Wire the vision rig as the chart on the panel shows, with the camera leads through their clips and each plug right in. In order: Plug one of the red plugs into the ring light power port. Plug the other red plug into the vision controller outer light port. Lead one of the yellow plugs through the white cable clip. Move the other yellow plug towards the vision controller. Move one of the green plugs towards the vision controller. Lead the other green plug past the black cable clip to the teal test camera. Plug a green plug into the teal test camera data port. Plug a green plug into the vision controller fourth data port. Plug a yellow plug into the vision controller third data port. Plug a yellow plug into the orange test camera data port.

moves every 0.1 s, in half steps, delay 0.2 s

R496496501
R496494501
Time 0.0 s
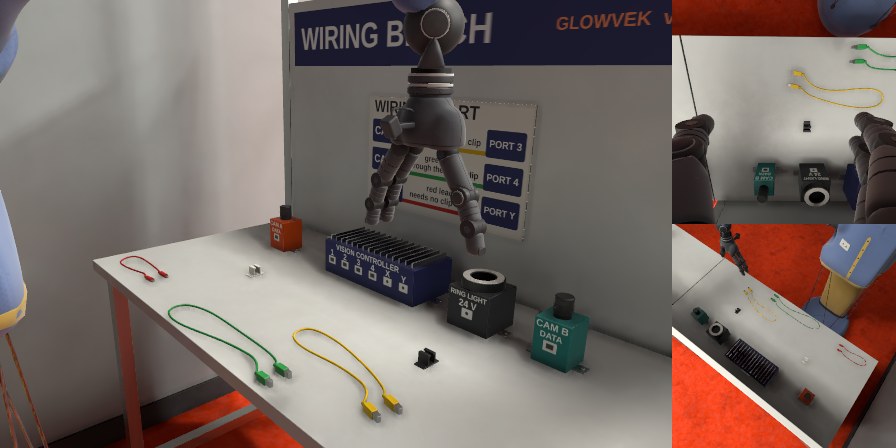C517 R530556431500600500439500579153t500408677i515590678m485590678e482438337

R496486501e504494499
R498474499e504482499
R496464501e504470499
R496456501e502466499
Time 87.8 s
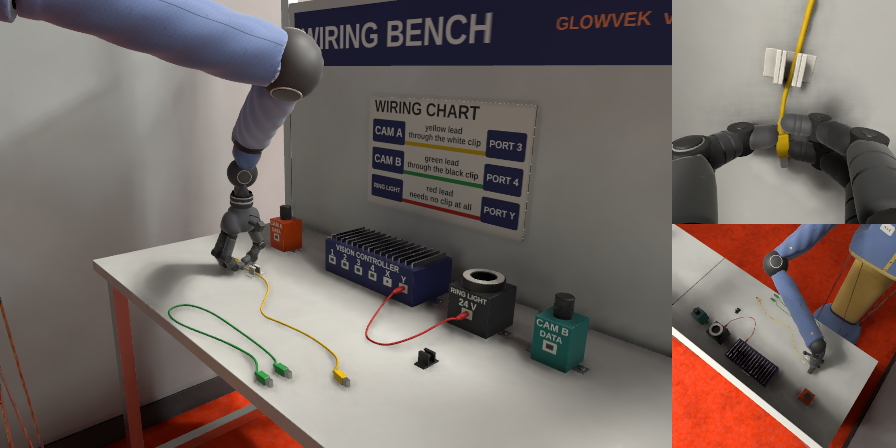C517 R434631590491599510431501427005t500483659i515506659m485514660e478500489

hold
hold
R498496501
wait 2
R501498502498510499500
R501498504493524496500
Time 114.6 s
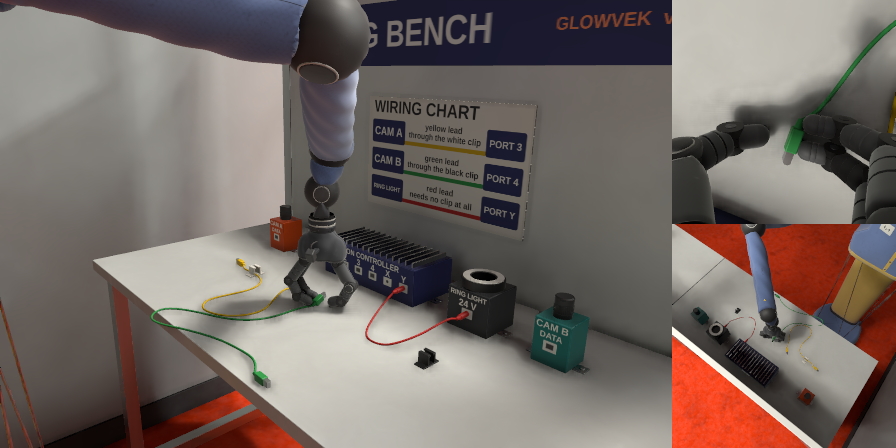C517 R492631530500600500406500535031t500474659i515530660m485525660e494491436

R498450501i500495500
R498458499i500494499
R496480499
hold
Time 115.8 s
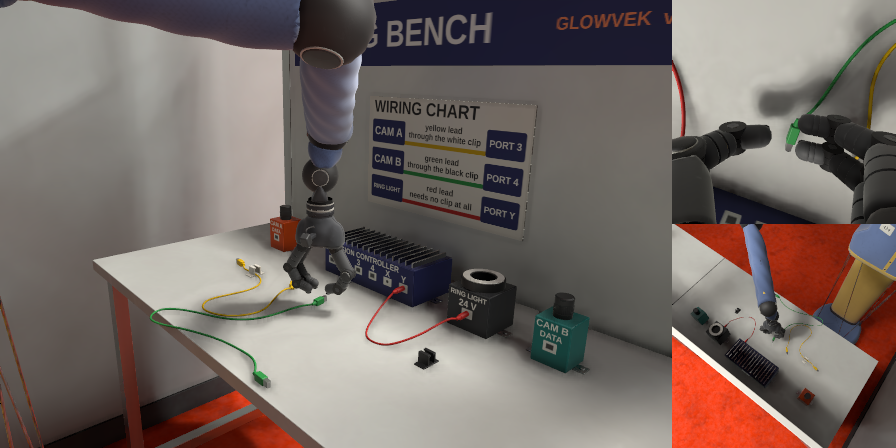C517 R490622523500600500414500551024t500477658i515522660m485522660e495486427

R476488397500572500500t500501500i500499500m500499500
R474486397500572500500t500497502i500502502m500502502e486496396
R475488399499572502500t500495503e484492401
R475492399499574502500e478498402
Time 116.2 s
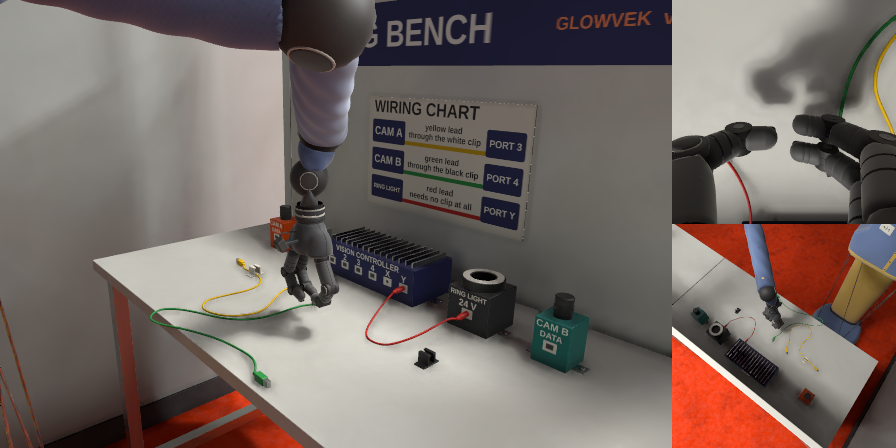C517 R486619502501600500451500587018t500479657i515519659m485519659e493486404

R474498397498574501500e473500402
R474500397500574500500m500501500e469496401
R474506397500574500500e465496402
R476508397500572500500e461494403
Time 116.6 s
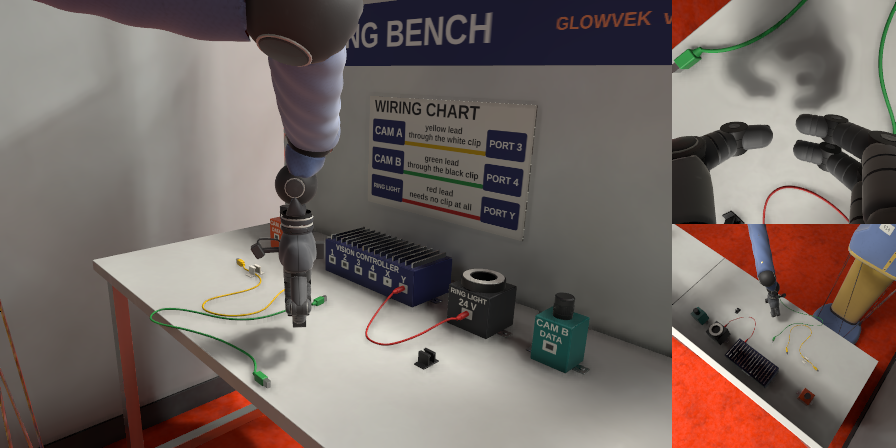C517 R481619480500600500504500600022t500477658i515521660m485521660e488485383

R477508398500572500500e460486405
R476506405500568500500
R477506413500562500500
R483504434500548500500
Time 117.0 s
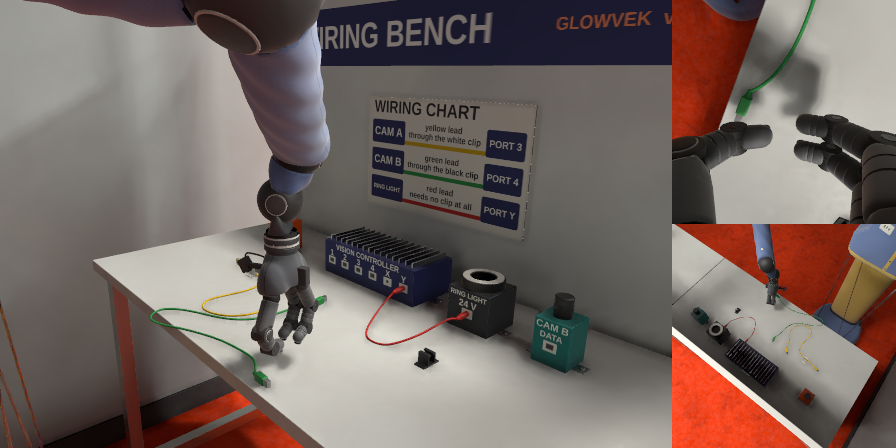C517 R476621458500600500555500584022t500477659i515521660m485522660e479483363

R489502455501532502500
R494498479501516502500
hold
R496498501
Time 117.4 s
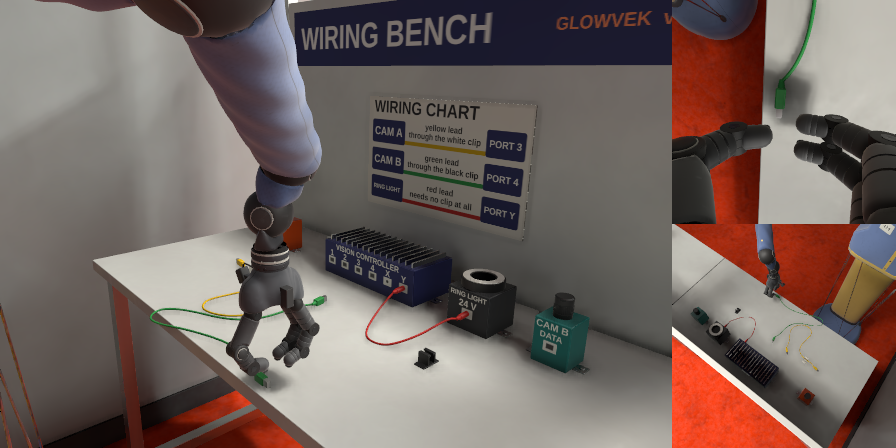C517 R474622447500600500575500566022t500477659i515521660m485522660e474481353

hold
R496498501
R491502505503498503500
R484508511509498508500
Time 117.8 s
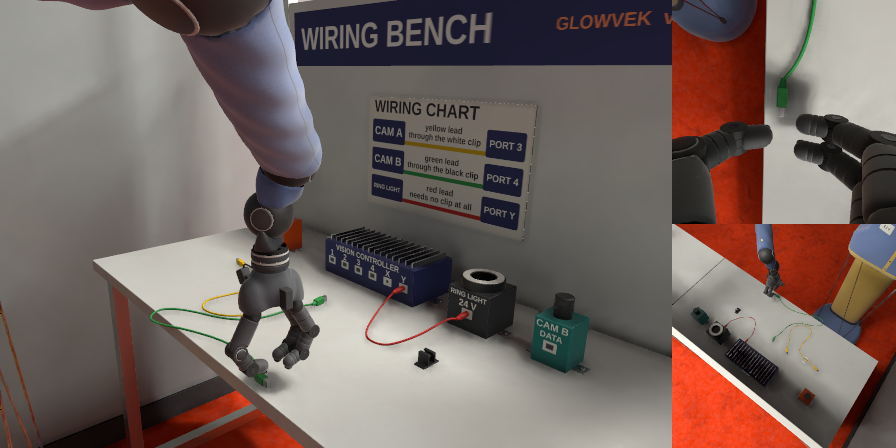C517 R474622447500600500575500566022t500477659i515521660m485522660e474481353

R476516519517498516500
R472522527523498520500
R474524524524498518500
R477526521522498517500
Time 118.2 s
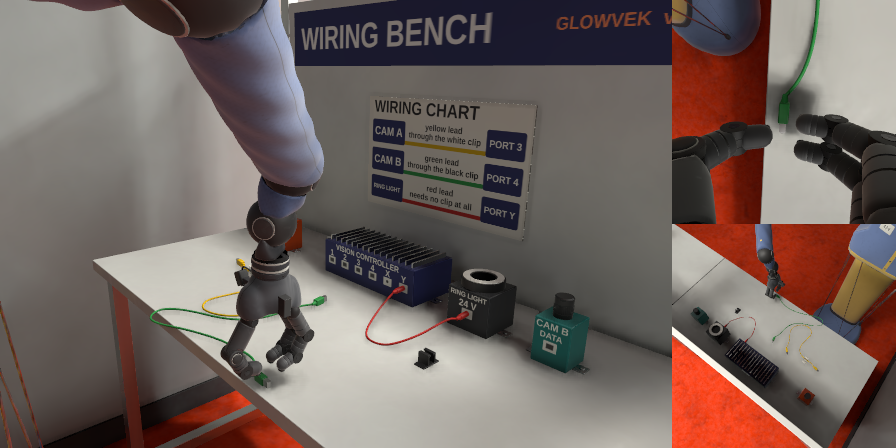C517 R469626451489599510574501567022t500477659i515521660m485522660e472482351

R485522513514500511500
R492518507508500506500
R497512503
R496506501
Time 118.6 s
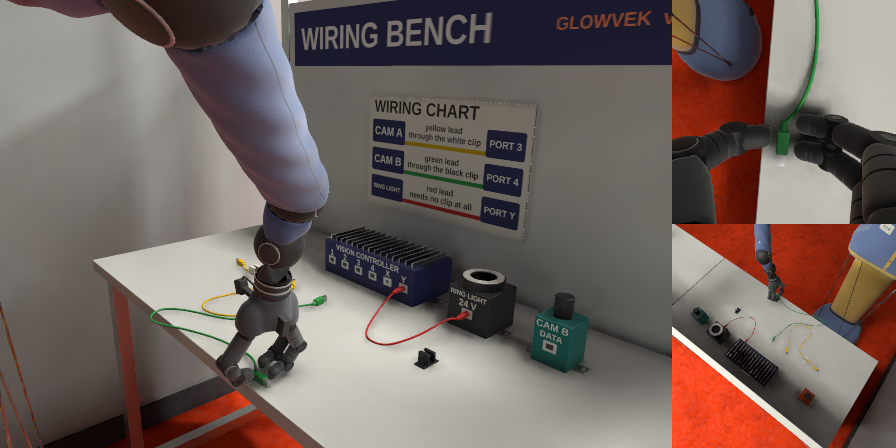C517 R466631455481596520573501568022t500477659i515521660m485521659e471484351

R495504497
R495504497m500502503
Rm500502504
hold
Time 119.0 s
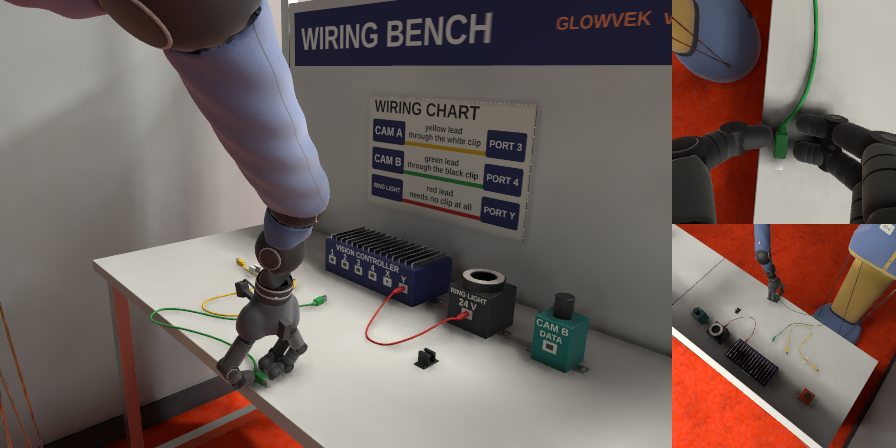C517 R466632455481596521573500568022t500477659i515521660m485520658e471484350

Rt500505500i500496500m500499503
R496502499i500495500m500498503
Rt500505500i500495500m500498502
R495502497t500504500i500495500m500497502
Rt500503500i500495500m500497502
Rt500499500i500495500
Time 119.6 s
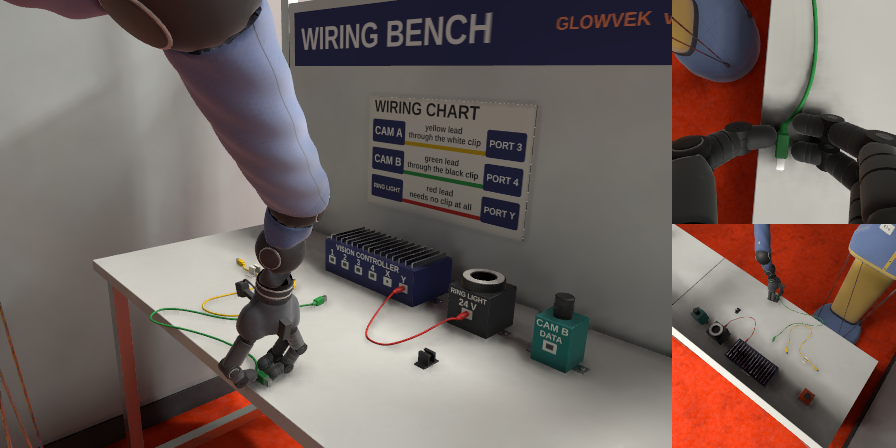C517 R466631455481596521573500568013t500482658i515516660m485518658e471484350

Rt500498500i500494500m500503502
Ri500494500
Ri500494499
Ri500494499
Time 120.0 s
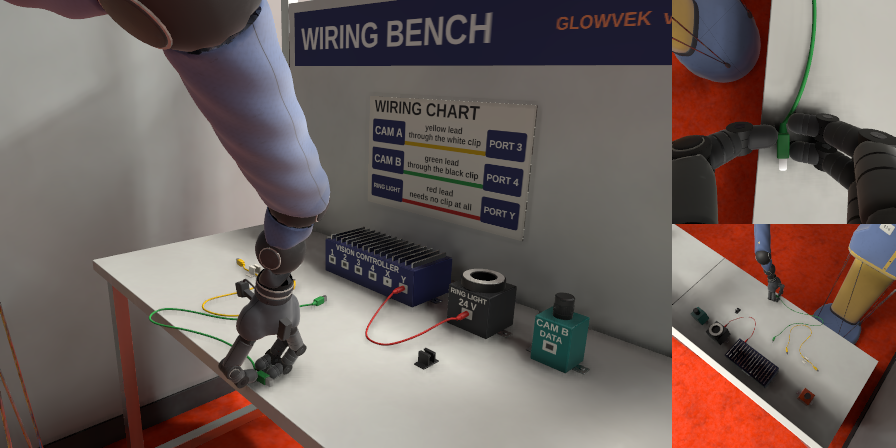C517 R466631455481596521573500568011t500481659i515511661m485517658e471484350

Ri500493499
R496500499t500504498i500497498m500500502
R496496499t500512494i500492494m500495499
R496488499t500518490i500488491m500489496
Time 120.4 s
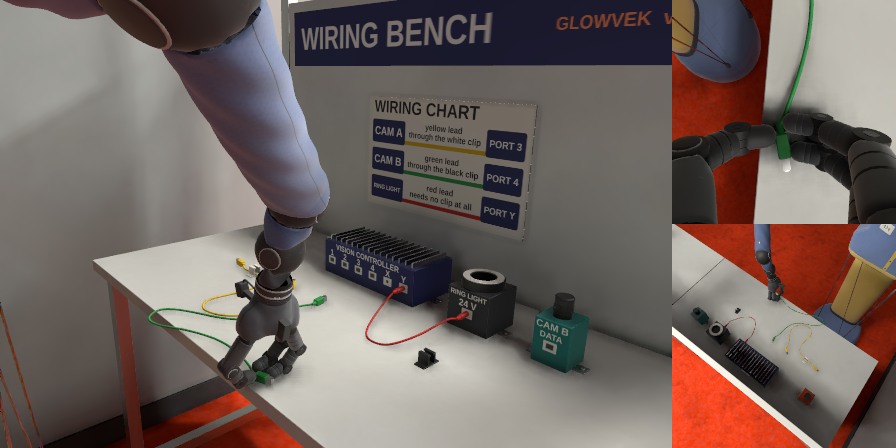C517 R466632455481596521573500568010t500480659i515507662m485517658e471484350

R496480499t500518490i500486491m500487495
R498468501t500515491i500487492m500488495
R498464501t500512493i500489493m500491497
R496476501
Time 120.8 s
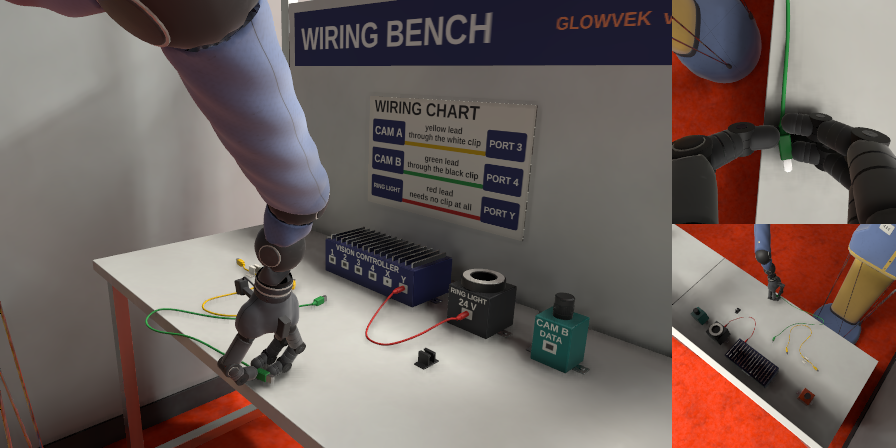C517 R466628455480596521573500568005t500484658i515507661m485517658e470482349

hold
hold
hold
hold
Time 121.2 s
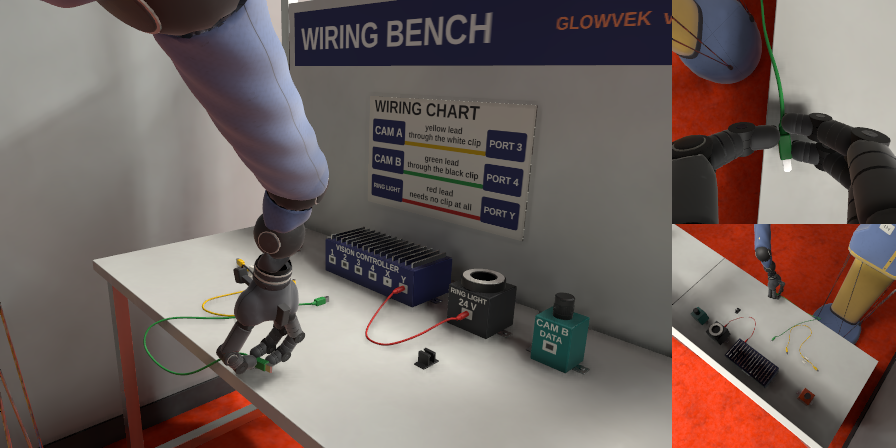C517 R466625455480596521573500568006t500484658i515507661m485517659e470481348

hold
R512496505496500495500e511496516
R530494510488500489500e521498529
R554492520480498483500t500513493i500488493m500490496e531512549
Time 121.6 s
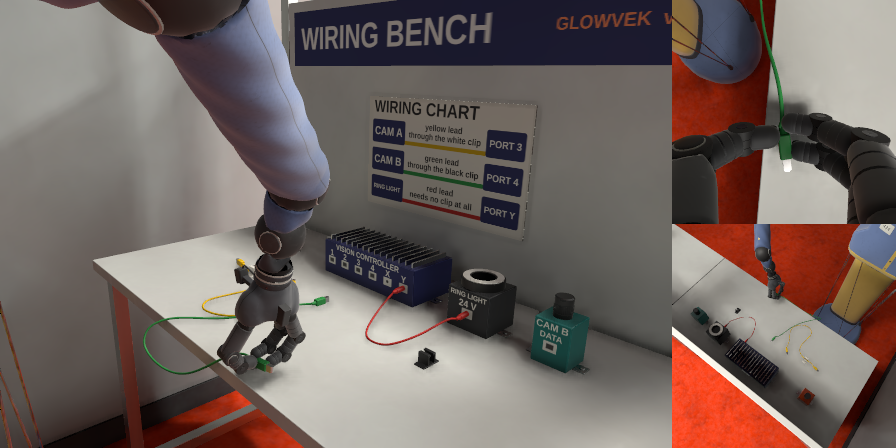C517 R467625455482596520573500568006t500484658i515507661m485517659e471481349

R572492525475498478500e540522572
R586492531469498474500t500515491i500486491m500489495e550520594
R593492533466496470500t500516490i500485490m500487494e554522613
R596492535463496467500t500517490i500484490m500486494e556518627
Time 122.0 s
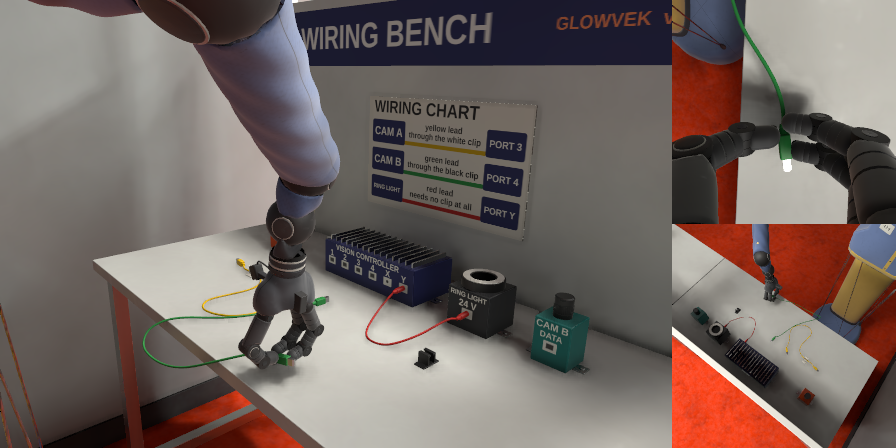C517 R480624459493600506573500568005t500484658i515507661m485517659e479484363

R595492533463498467500
R597490534463498467500t500517489
R595492533462496469500
R588494529464496471500t500518489e528522646
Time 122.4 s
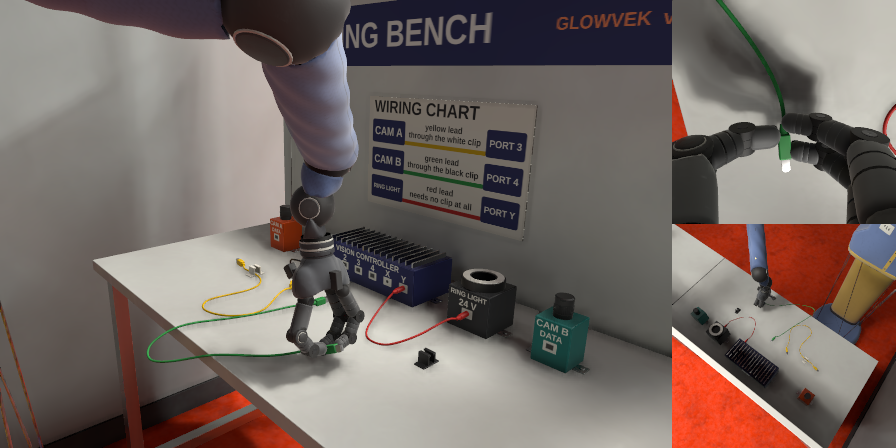C517 R502623465515597482572502570005t500485658i515507661m485516659e489487389

R581494526466498470500e525500649
R573496522469498472500e522478660
R566496518469498472500e514470669
R561498509469498472500e502476670
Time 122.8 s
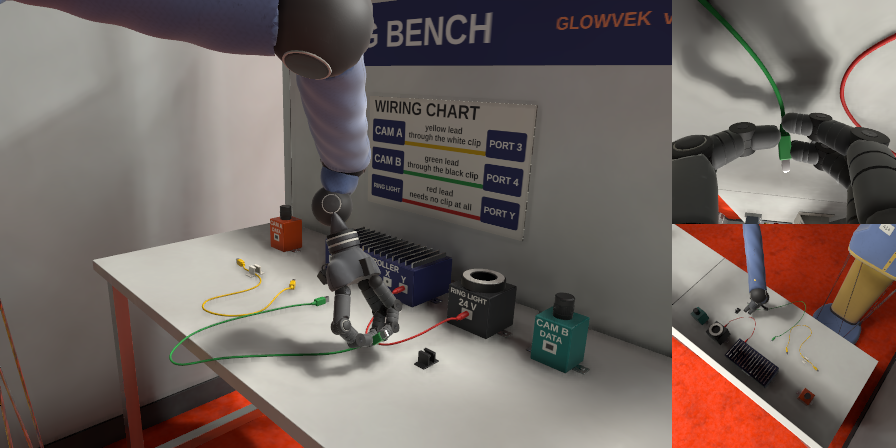C517 R521623470534586461571504570005t500485658i515507661m485516659e495487420

R555500503469498472500e489488670
R549502496469500474500e477504663
R538500495474500476500e471518642
R528500496480500481500e470522611
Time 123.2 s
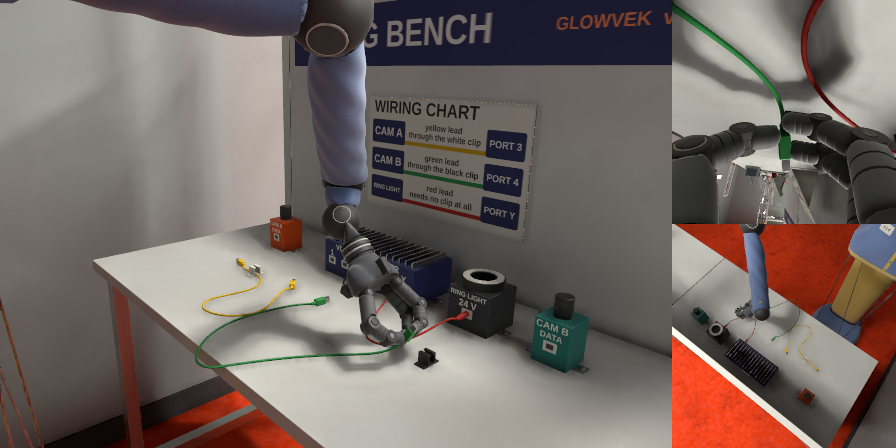C517 R535623471549567444571506570005t500485658i515507661m485516659e494482454

R514498498486500487500e478522567
R504496499e488516531
R498498499t500516490i500484490m500487494
Rt500513492i500487492m500490496
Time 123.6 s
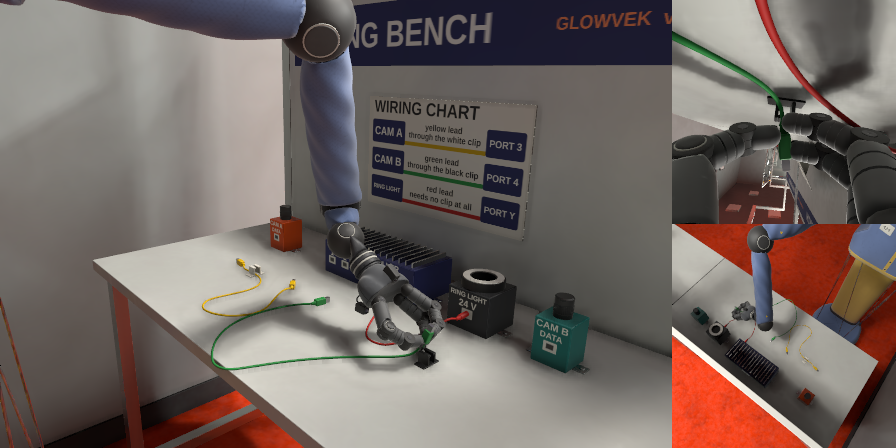C517 R541623470556554436572507569005t500485658i515507661m485516659e490485469

hold
hold
R500498500499498502500
R502498501497496503500
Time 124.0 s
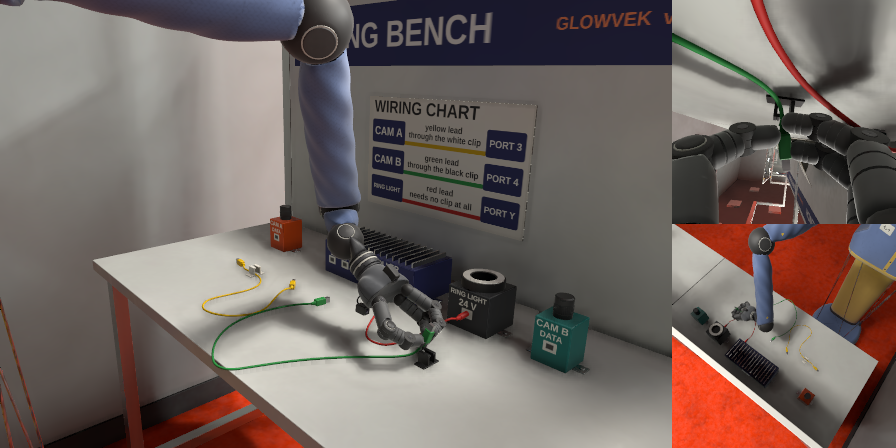C517 R541623471556553436572507569005t500485659i515507661m485516659e490485470

R508496498495496504500t500514492i500486492m500489495
R512496492495496504500t500515491i500485491m500488495
R516496485t500517489i500484490m500486493
R520498475501498502500t500518489i500483490
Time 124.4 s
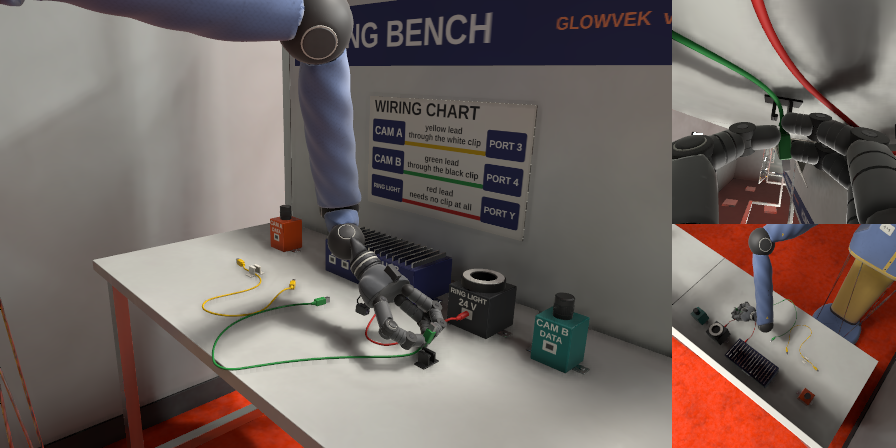C517 R542623471556553437570511571005t500485659i515507661m485516659e489485470

R525500466503500503500
R533502455508500506500
R539508447517500514500
R533516455528500525500e528452388
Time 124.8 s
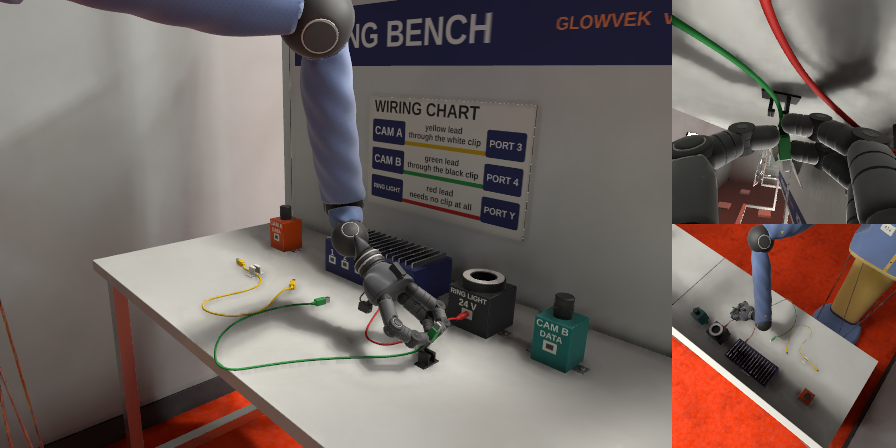C517 R544623470555557439568511572005t500484658i515507659m485516659e492481463

R523522464537500533500e523448379
R516516477542500536500e517448364
R512508484547500538500e509464352
R510510485550500542500e499486348
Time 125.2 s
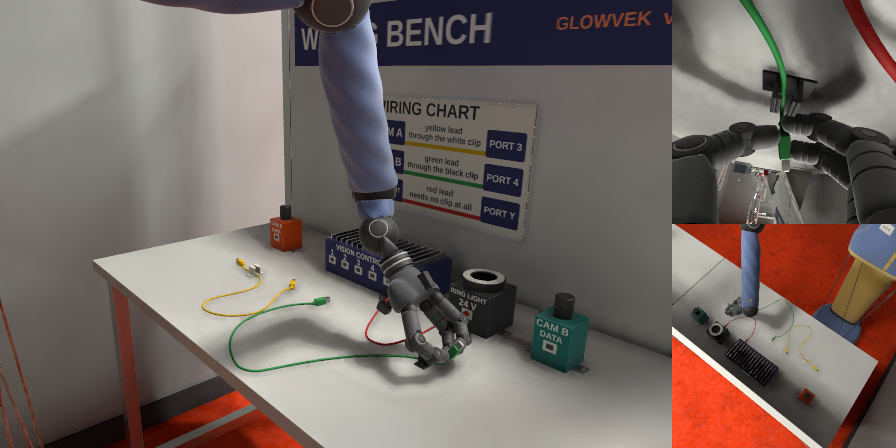C517 R552628460541578453567509573005t500485659i515507661m485516659e497470437

R511510486544498537500e493504375
R509506489535498527500e488520401
R505504494522498517500e490528438
R501502496
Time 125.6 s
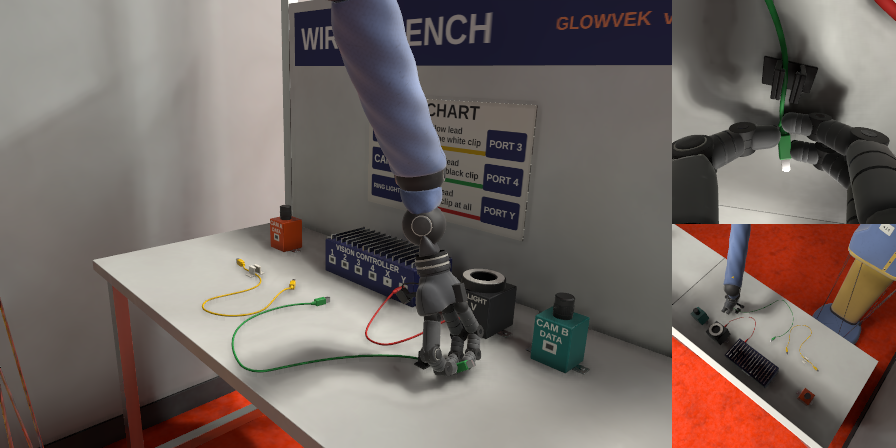C517 R553631459517596479565504576005t500485659i515507661m485516659e496469411

hold
hold
hold
hold
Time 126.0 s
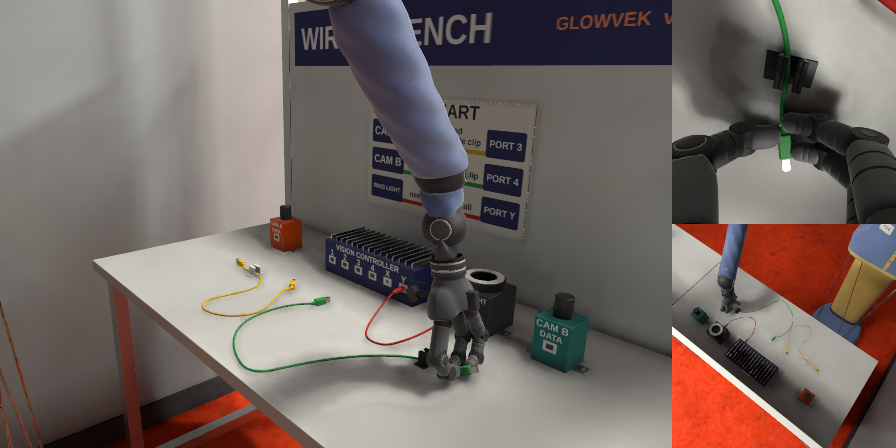C517 R554632458512598486565503576005t500485659i515507661m485516659e495470407

hold
R504500486502504499500e496520487
R514498471504508501500e492532467
R524498447507512504500e487538450
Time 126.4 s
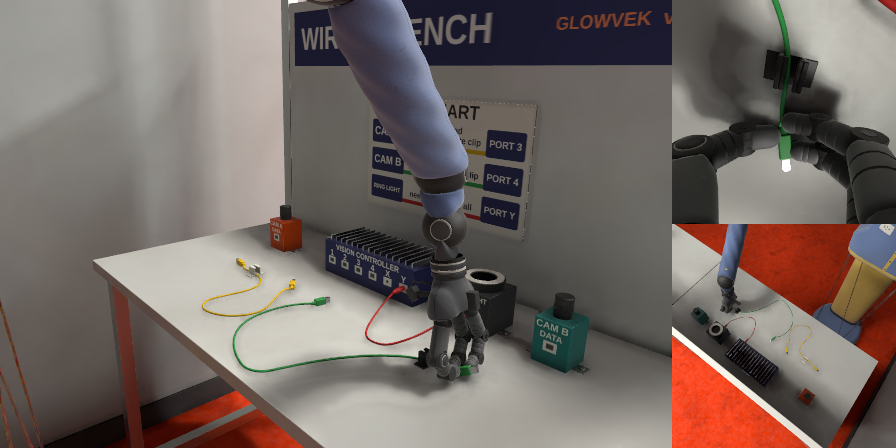C517 R554632458512598487566502575005t500485659i515507661m485516659e495471405

R532496432508514506500e485534450
R540494422510514505500
R544494421510510507500t500517490i500484491m500487494
R544492429508490506500t500515491i500486492m500488495
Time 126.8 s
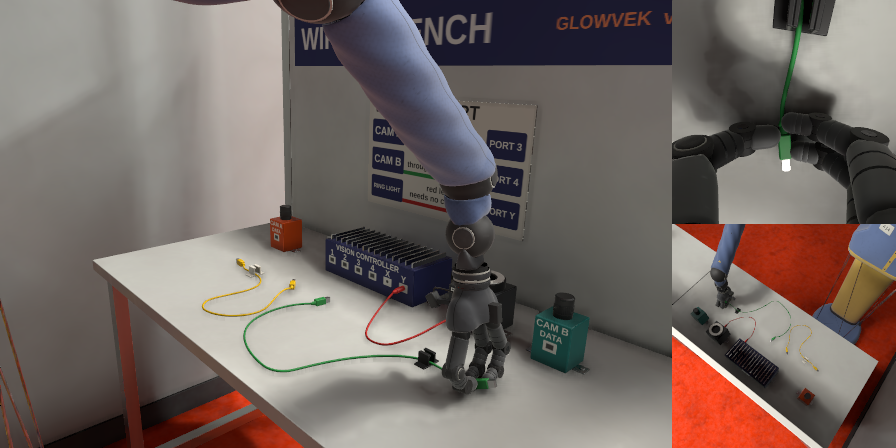C517 R561632445507599492572501569005t500485659i515507661m485516659e492476393

R545492439506470505500t500513492i500487492m500490495
R540494453502450501500m500490495e502518508
R537496462500434500500t500516490i500485491m500488494
R533496476500424500500t500518489i500484490m500486493
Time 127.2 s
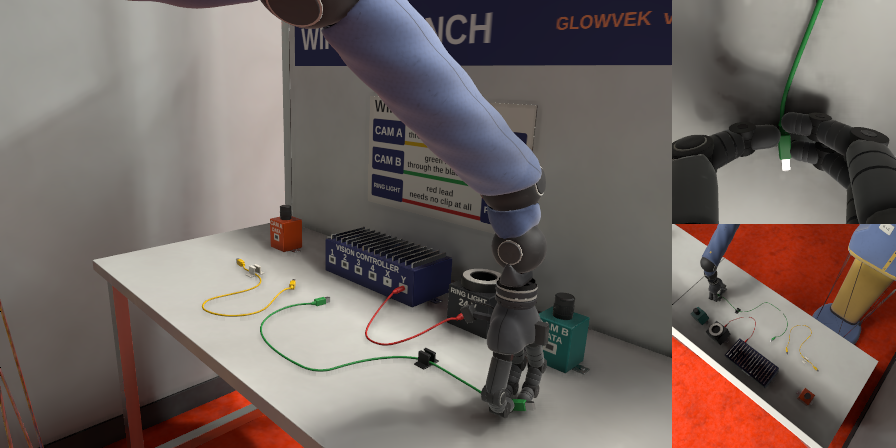C517 R572631431503600497557500582005t500485659i515507661m485516660e491477390

R528494490500420500500t500518488i500483489
R522494504498418499500
R516494512498418499500e507512538
R512494519500420500500e506520536
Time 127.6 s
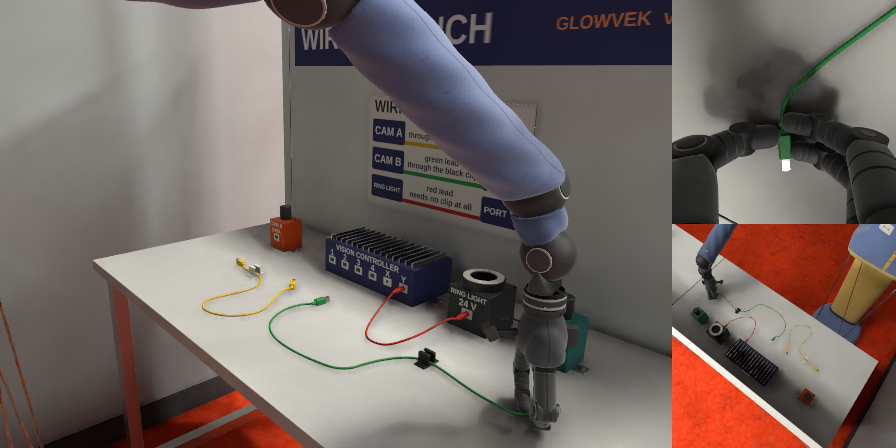C517 R578631428504600499502501600005t500485659i515507661m485516660e492476394

R509496518500420500500e509524537
R513496523499428498500e508520543
R512496534500438500500e506528550
R508496550498460501500e506540557
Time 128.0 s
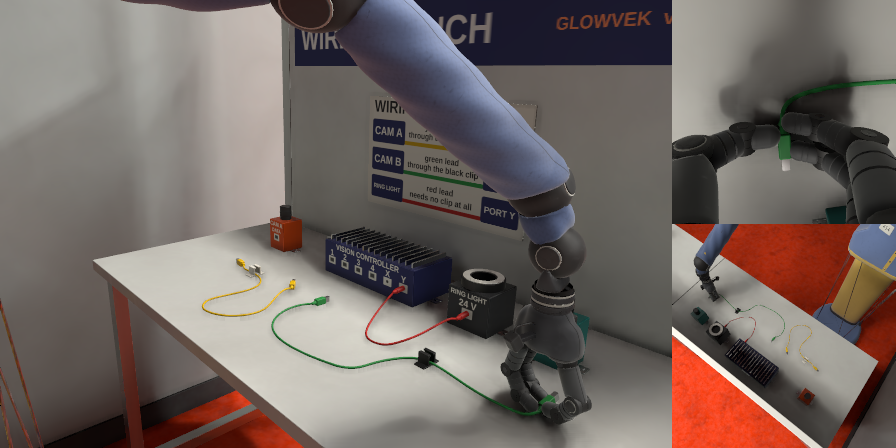C517 R582631433503600502446500584005t500485659i515507661m485516660e493478400

R503498562496484501500e504550563
R501498568497502503500t500517489i500484490m500487493e502550572
R499500561497512503500t500514492i500487492m500490495e502544577
R497500547498512501500
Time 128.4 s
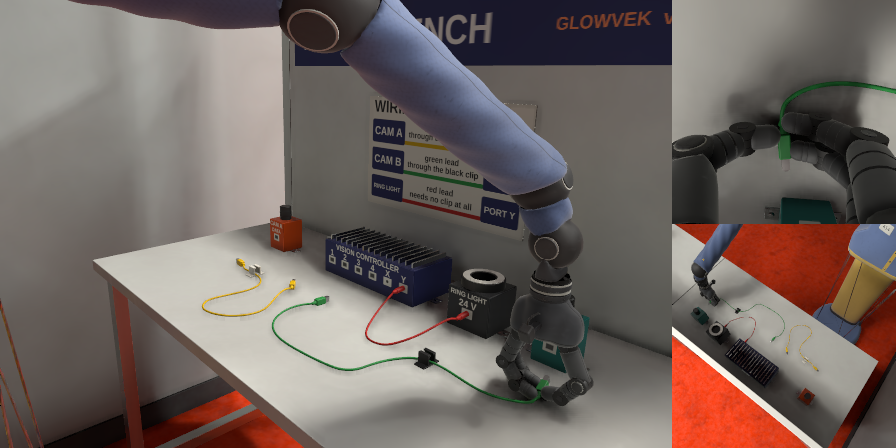C517 R584631445501600501433500574005t500485659i515507661m485516660e494484410

R496500528498508501500
R497500511t500515490i500485491m500489494
R497500505500502500500t500515491i500486492m500489495
hold
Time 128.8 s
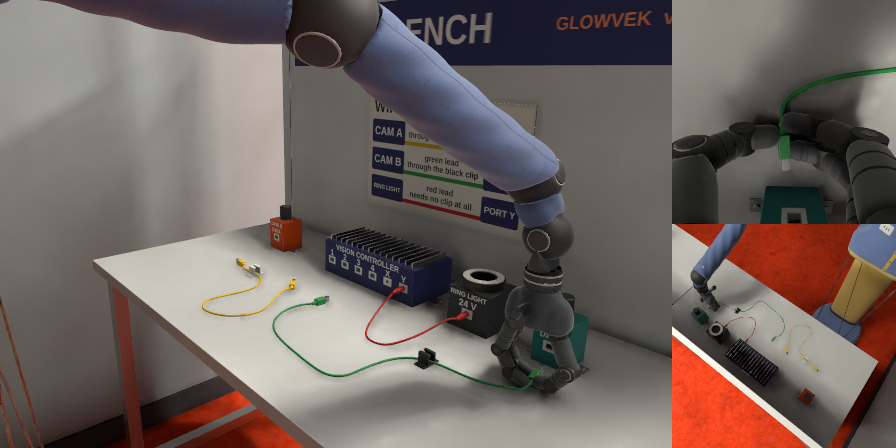C517 R584632452500600499438501578005t500485659i515507661m485516660e495487417

R496498501t500516490i500485491m500488494
Rt500518489i500484490m500487493
Rt500515490i500487491m500489494
R496496501t500504496i500500496m500497498
Rt500492501i500512499m500506500
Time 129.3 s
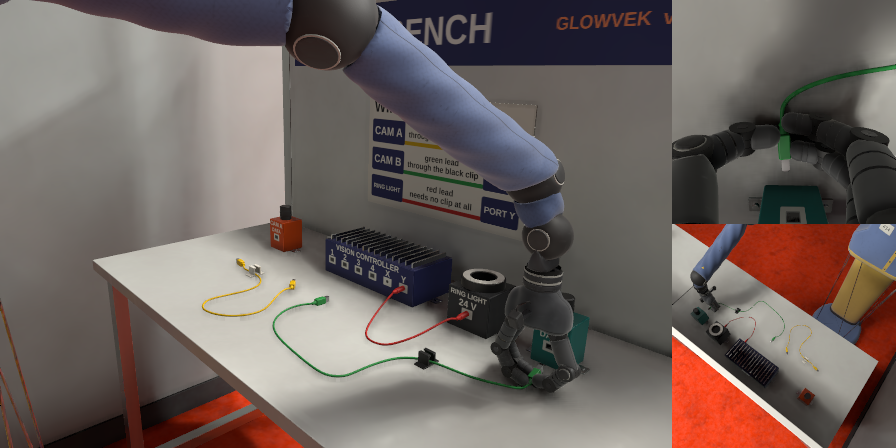C517 R584632452500600499438501578005t500485659i515507661m485516659e495487417

Rt500490500i500512498m500509500
Rt500489501i500517500m500509501
R496492499t500494500i500511500m500505501
Rt500498500i500506501
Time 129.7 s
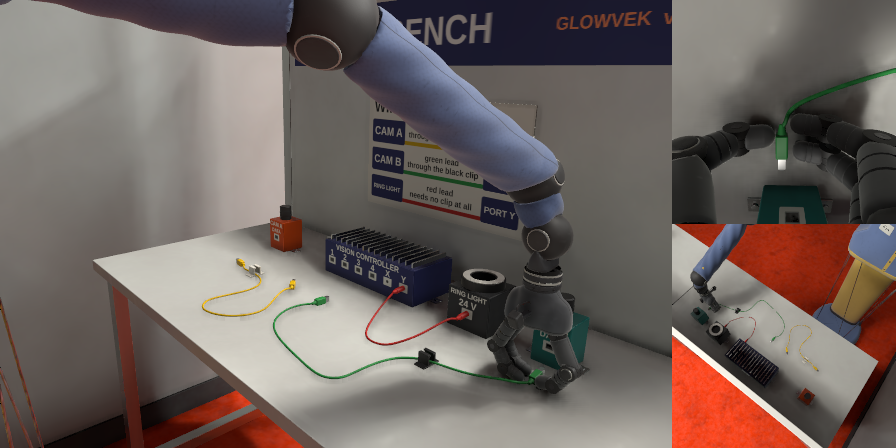C517 R584632453500600499438501578024t500475659i515519659m485523660e495487417

Ri500501500
R496486501t500501500i500499500
R496474501
R496460499
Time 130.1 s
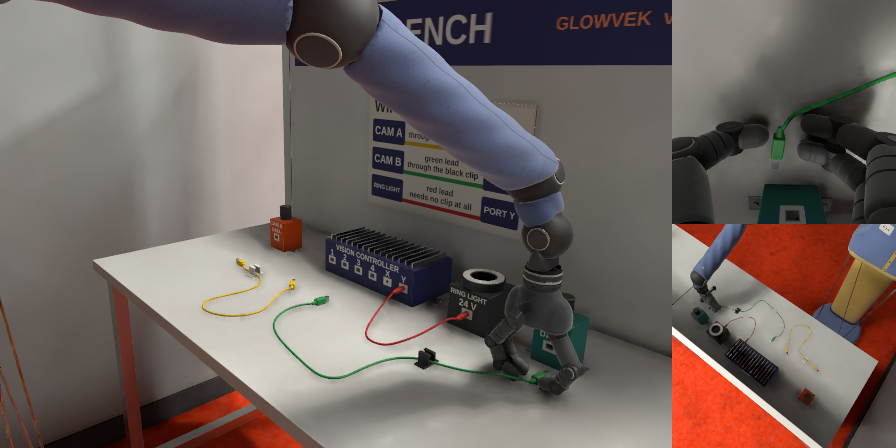C517 R584631453500600499438501578030t500473659i515525660m485525660e495486416

R495450497
R496456499
R496478499
hold
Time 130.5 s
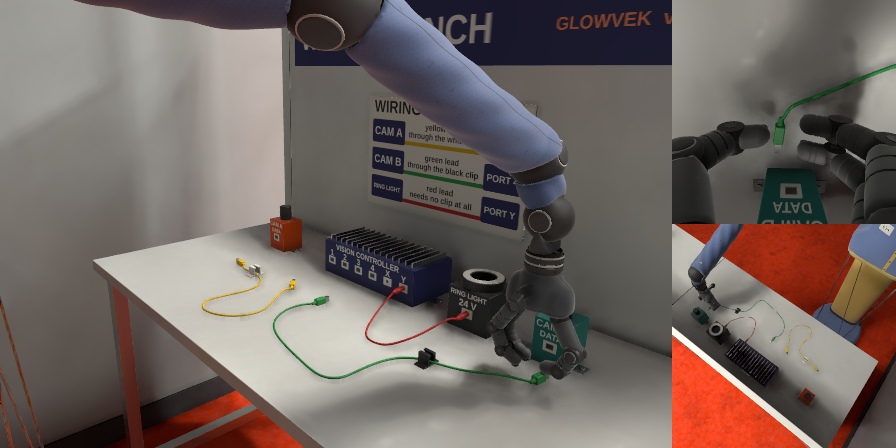C517 R584623453501600499438501578029t500474659i515525660m485525660e495480412

hold
Rt500500502i500497501m500497501
Rt500511504i500498504m500492503
Ri500513505m500492503
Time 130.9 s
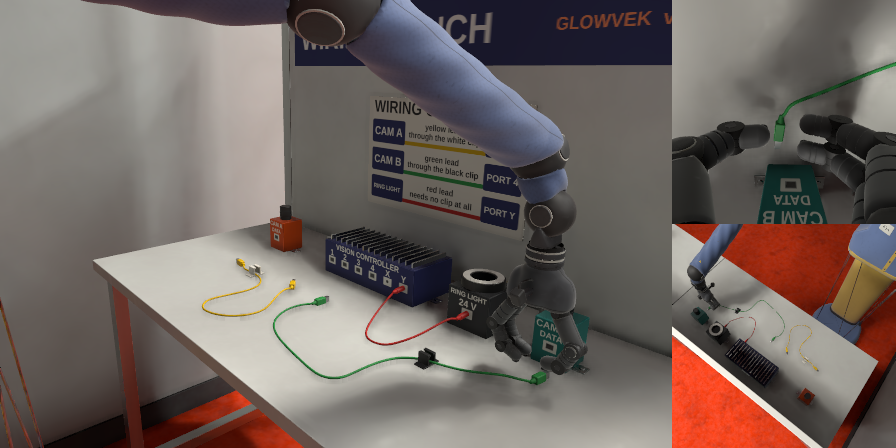C517 R584623453500600499438501578028t500474659i515524660m485525660e495480412

Rt500508503i500512505m500492503
Rt500502502i500518504m500492502
Rt500500502i500518503m500491502
Rt500500502i500519502m500491502
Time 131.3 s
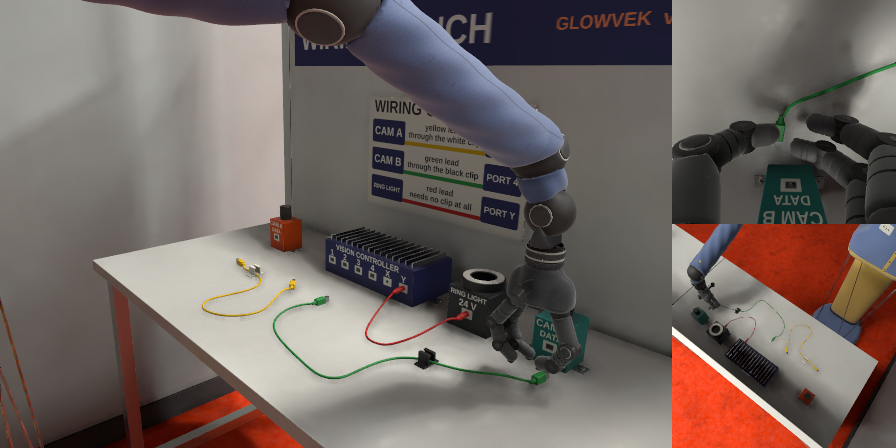C517 R584622452500600499438501578020t500484664i515536666m485515664e495480412

Rt500500502i500519501m500491502
Ri500518500m500494502
Rt500499501i500515500m500498503
Ri500511501m500502504
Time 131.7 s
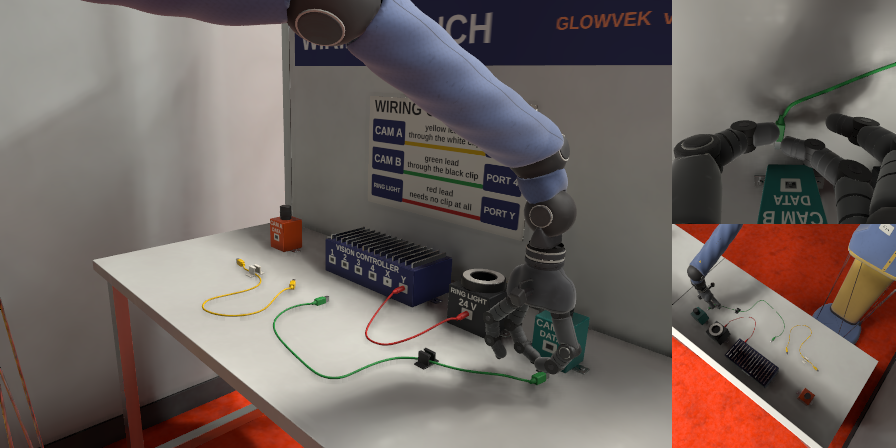C517 R584623452500600499438501578027t500483666i515559669m485505667e495480412

Ri500508502m500503505
Ri500507502m500504505
Ri500507501m500505504
Rt500500501i500507501m500505505
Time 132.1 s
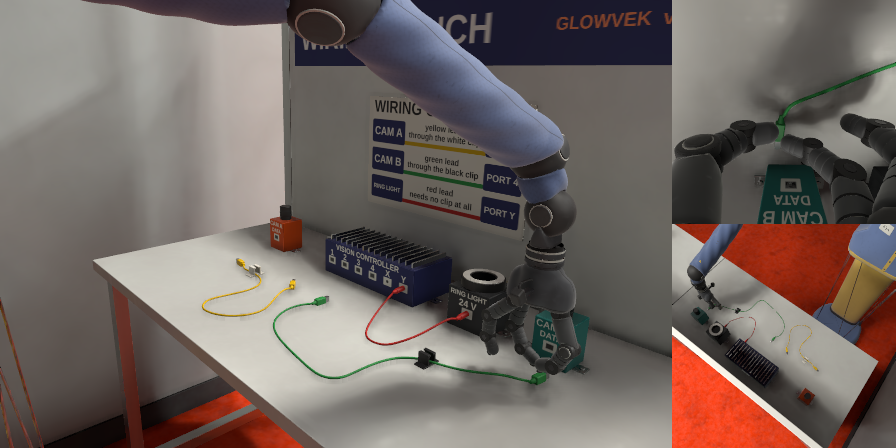C517 R584623452500600499438501578035t500483667i515572670m485508673e495480412

Rt500496505i500507501m500505504
R494494500t500491508i500507500
Rt500490508i500507500
Ri500507500
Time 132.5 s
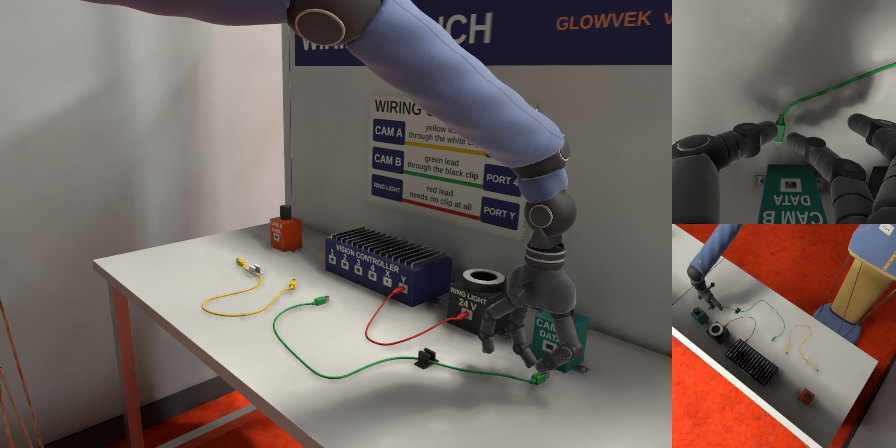C517 R584622452500600499438501578047t500478672i515581671m485514678e495480412

Ri500507500
Ri500507499
R496494499503508497500i500507499
R496488499507522496500i500507499
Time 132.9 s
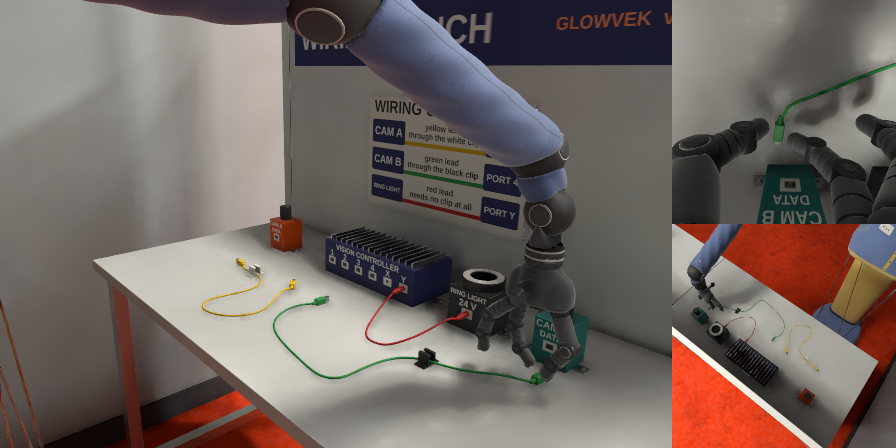C517 R584622452500600499438501578058t500472677i515590671m485514678e495480412

R494482495514542492500i500506499
R494478495522562489500i500506499
R493476492530578489500i500506499e473510393
R492480494539586491500i500506498e464514385
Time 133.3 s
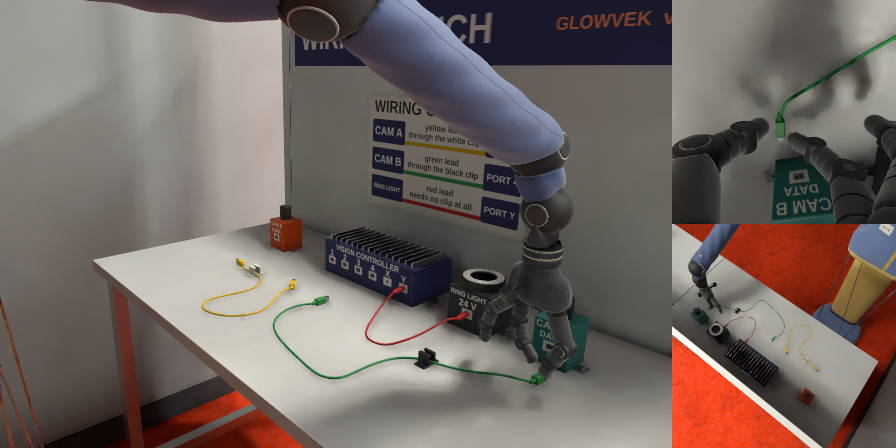C517 R583620452507599508464495593063t500472677i515598670m485514678e493479397

R494486495544588493500i500507498e460524391
R494494495547588497500i500507498e457530402
R494496495551586502500i500506498
R494498495556584507500i500507497
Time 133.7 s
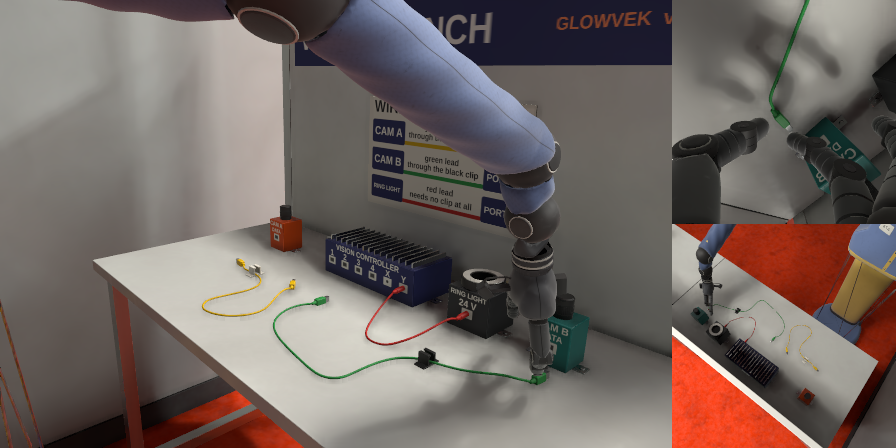C517 R583617452523594526526468591067t500472677i515607667m485514678e484482373

R493502496559580510500i500507496
R492502494562578513500i500507496
R507500481568578518500i500511493e465526452
R505508490574574524500i500515490e475532470
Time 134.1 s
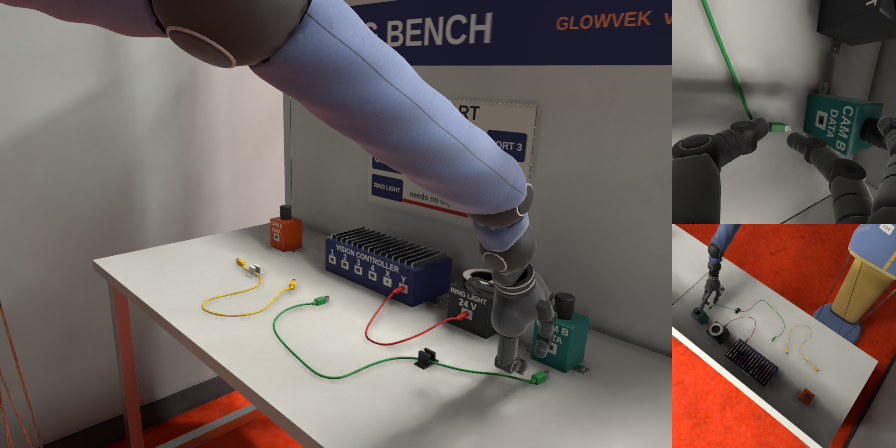C517 R582617452538581543571444543068t500472677i515609667m485514678e475487357

R497512497572566527500i500509493
R493508498568558526500i500507495
R493502496559548522500
R493500498544534516500
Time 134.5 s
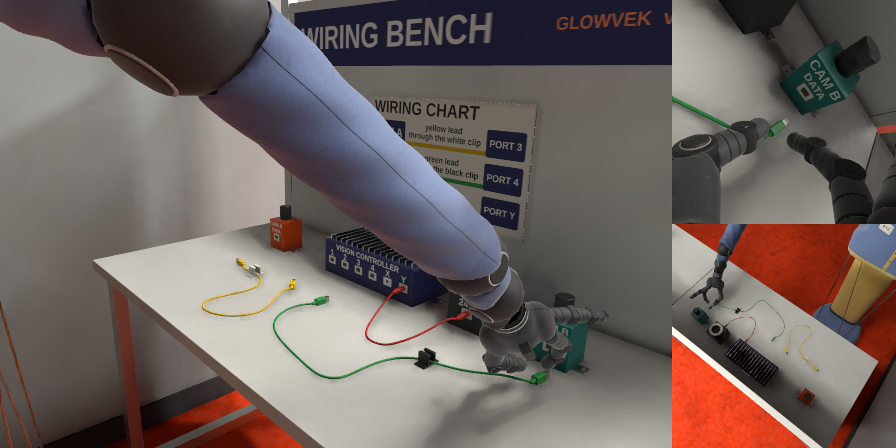C517 R583619451550564558586456475076t500472677i515625657m485514678e469493351

R495500497528518509500
R496500499513508502500
hold
hold
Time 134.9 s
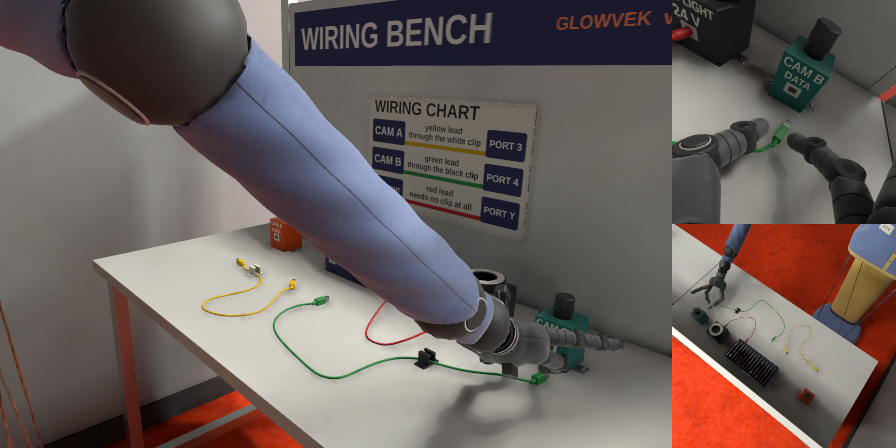C517 R583620450555555563583471452077t500472677i515626655m485514678e467497349

hold
hold
R510508507500498500500
R525520514
